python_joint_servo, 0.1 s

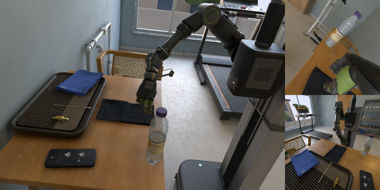R joints 132 -8 14 91 -125 37 69, 478 74 72, 1 3 -100, 15 99 3, 36, tips 16 24 113, 25 76 114, 7 76 115, -12 46 63, -26 44 58. Torso joints 699. Camera 511 864 621, 0 -85 -52, -99 -6 9
arm.servo_j([2.310, -0.136, 0.247, 1.595, -2.186, 0.649, 1.209])
arm.gripper.move(0.036)
arm.move_thumb(0.016, 0.024, 0.113)
arm.move_index(0.025, 0.076, 0.114)
arm.move_middle(0.007, 0.076, 0.115)
arm.move_ring(-0.012, 0.046, 0.063)
arm.move_little(-0.026, 0.044, 0.058)
torso.move(0.699)

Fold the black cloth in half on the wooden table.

arm.servo_j([2.301, -0.144, 0.251, 1.581, -2.212, 0.674, 1.202])
arm.move_ring(-0.012, 0.047, 0.063)
